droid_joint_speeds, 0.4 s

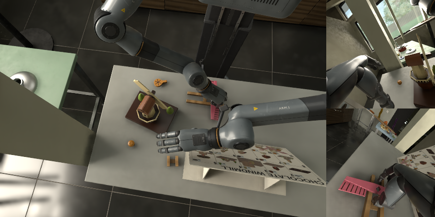R joints 41 42 -110 106 -7 -21 50, 261 28 28, -1 4 -100, 16 99 3, 27, tips 17 16 123, 26 76 125, 6 44 75, -13 40 66. L joints 53 43 -86 100 41 -4 30, 511 -96 213, 4 -46 -89, -41 80 -43, 96, tips 17 13 122, 29 -106 123, 6 -107 125, -18 -107 121. Torso joints 856. Base. Camera 647 -84 957, -29 -10 -95, -27 96 -2

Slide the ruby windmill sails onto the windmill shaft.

[0.00, 0.00, 0.00, 0.00, 0.00, 0.00, 0.00, 1.00, 0.000, 0.036, 0.000, -0.003, -0.039, 0.000, 0.000, 0.000, 0.000, 0.000, 0.000, 0.000, 0.00, 0.00, 0.00, 0.00, 0.00, 0.00, 0.00, 0.00, 0.000, 0.000, 0.000, 0.000, 0.000, 0.000, 0.000, 0.000, 0.000, 0.000, 0.000, 0.000, 0.000, 0.000, 0.000, 0.000]
